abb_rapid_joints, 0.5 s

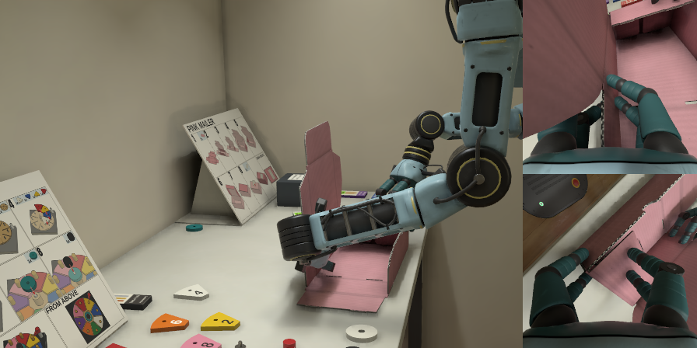R joints -27 25 -19 124 32 -66 -38, 294 -103 872, 20 46 -86, 42 76 50, 50, tips 19 -35 131, 19 31 130, -19 32 130, -19 -34 131. L joints -4 1 10 77 69 -80 -31, 405 105 848, 22 -88 -42, -96 -11 -27, 0, tips 19 2 128, 19 -11 130, -19 0 129, -19 14 130. Torso joints 842. Base. Camera -57 1260 1263, 44 -88 -20, -90 -44 -4
T_ROB_R: MoveAbsJ [-26.8,24.8,-18.6,123.5,32.2,-66.5,-37.7], vmax, fine, tool0;
T_ROB_R: g_MoveTo 50.3;
T_ROB_R: Set_thumb [18.9,-35.5,130.6];
T_ROB_R: Set_index [18.6,31.0,130.3];
T_ROB_R: Set_middle [-18.6,32.3,130.4];
T_ROB_R: Set_ring [-18.6,-33.7,130.7];
T_ROB_L: MoveAbsJ [-4.2,1.4,10.0,77.1,69.3,-79.7,-31.3], vmax, fine, tool0;
T_ROB_L: g_MoveTo 0.0;
T_ROB_L: Set_thumb [18.7,1.9,128.4];
T_ROB_L: Set_index [18.6,-11.0,130.4];
T_ROB_L: Set_middle [-18.6,0.3,128.7];
T_ROB_L: Set_ring [-18.6,13.5,130.0];
Set_torso [841.5];
Set_base [0.0,0.0,0.0];

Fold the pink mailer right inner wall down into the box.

T_ROB_R: MoveAbsJ [-22.9,22.9,-23.4,123.4,22.8,-73.1,-33.7], vmax, fine, tool0;
T_ROB_R: g_MoveTo 51.9;
T_ROB_R: Set_thumb [18.0,-34.7,130.8];
T_ROB_R: Set_index [18.6,33.8,131.4];
T_ROB_R: Set_middle [-18.6,34.1,131.3];
T_ROB_R: Set_ring [-18.6,-32.8,130.8];
T_ROB_L: MoveAbsJ [-4.1,1.3,9.8,76.5,69.1,-79.4,-31.8], vmax, fine, tool0;
T_ROB_L: Set_thumb [17.6,-13.2,120.2];
T_ROB_L: Set_index [19.6,24.9,104.4];
T_ROB_L: Set_middle [-17.6,30.4,103.7];
T_ROB_L: Set_ring [-17.6,-22.1,105.3];
